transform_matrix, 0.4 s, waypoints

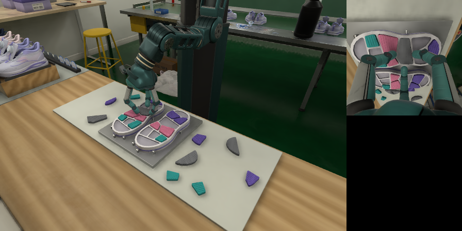R 308 -331 884, 0 0 -100, -18 98 0, 42, tips 0 -29 153, 26 15 153, -25 15 153. Base. Camera 934 -347 1300, -79 15 -59, 19 98 -1
matrix: -0.985 -0.175 0.001 0.308 -0.175 0.985 0.000 -0.331 -0.001 0.000 -1.000 0.884; gripper: 0.042; thumb: 0.000 -0.029 0.153; index: 0.026 0.015 0.153; middle: -0.025 0.015 0.153
base: 0.000 0.000 0.000

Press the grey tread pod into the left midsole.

matrix: -0.982 -0.187 0.000 0.304 -0.187 0.982 0.000 -0.333 0.000 0.000 -1.000 0.883; gripper: 0.047; thumb: 0.000 -0.032 0.153; index: 0.027 0.016 0.153; middle: -0.027 0.015 0.153
